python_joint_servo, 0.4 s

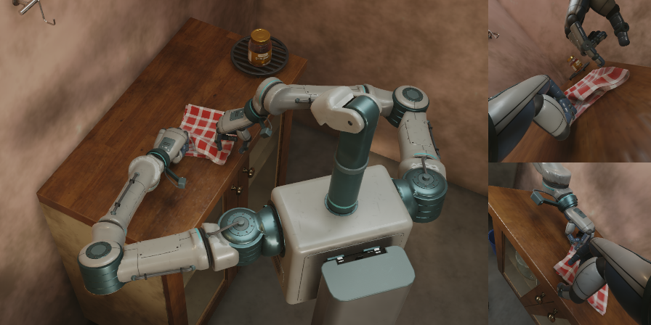R joints 83 24 99 105 -81 -71 35, 446 130 953, -5 3 -100, 39 92 0, 23, tips 15 18 122, 15 77 123, 7 37 87, -9 31 78, -18 32 70. L joints 91 94 68 121 -25 -11 -73, 516 238 911, 43 -34 -84, -66 52 -55, 0, tips 21 -45 80, 19 -42 116, 6 -37 88, -9 -31 78, -20 -32 71. Torso joints 777. Camera -656 421 2358, 59 -18 -79, -27 -96 1
right.servo_j([1.447, 0.427, 1.729, 1.839, -1.416, -1.247, 0.618])
right.gripper.move(0.023)
right.move_thumb(0.015, 0.018, 0.122)
right.move_index(0.015, 0.077, 0.123)
right.move_middle(0.007, 0.037, 0.087)
right.move_ring(-0.009, 0.031, 0.078)
right.move_little(-0.018, 0.032, 0.070)
left.servo_j([1.591, 1.633, 1.194, 2.107, -0.441, -0.184, -1.277])
left.gripper.move(0.000)
left.move_thumb(0.021, -0.045, 0.080)
left.move_index(0.019, -0.042, 0.116)
left.move_middle(0.006, -0.037, 0.088)
left.move_ring(-0.009, -0.031, 0.078)
left.move_little(-0.020, -0.032, 0.071)
torso.move(0.777)

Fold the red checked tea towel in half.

right.servo_j([1.459, 0.385, 1.729, 1.739, -1.399, -1.253, 0.575])
right.gripper.move(0.050)
right.move_thumb(0.015, 0.001, 0.122)
right.move_index(0.015, 0.095, 0.121)
right.move_ring(-0.008, 0.031, 0.077)
right.move_little(-0.018, 0.032, 0.071)
left.servo_j([1.585, 1.630, 1.203, 2.107, -0.463, -0.184, -1.252])
left.move_index(0.018, -0.044, 0.116)
left.move_middle(0.006, -0.036, 0.087)
left.move_ring(-0.009, -0.032, 0.078)
torso.move(0.774)
